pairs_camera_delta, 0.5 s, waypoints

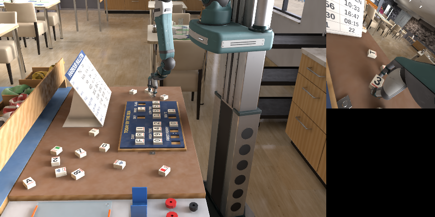R -64 -93 1814, -10 91 39, -49 -39 78, 21, tips 15 22 125, 15 71 125, 6 44 67. Base. Camera 1540, 2 -90 -44

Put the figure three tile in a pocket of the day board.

position x=-5 y=-6 z=-112 rotation rx=-2.6 ry=-6.7 rz=-3.3 grip=-15 thumb thumb_x=+0 thumb_y=+6 thumb_z=-1 index index_x=+1 index_y=-6 index_z=-1 middle middle_x=+0 middle_y=+0 middle_z=+0 | base forward=+0 left=+0 turn_left=+0.0
